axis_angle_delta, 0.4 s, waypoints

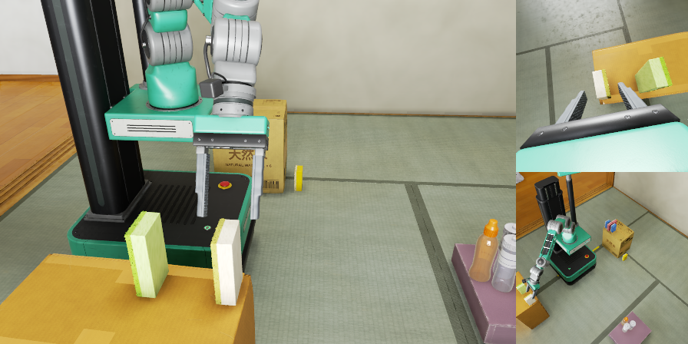R 342 -611 634, 0 -50 -87, -100 -1 0, 70. Camera 472 -1168 995, -13 88 -46, 99 13 -3

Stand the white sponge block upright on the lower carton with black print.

position: -0.1 -4.0 -6.8; rotation: -0.64 -0.46 -0.62 0.6; gripper: 5.4
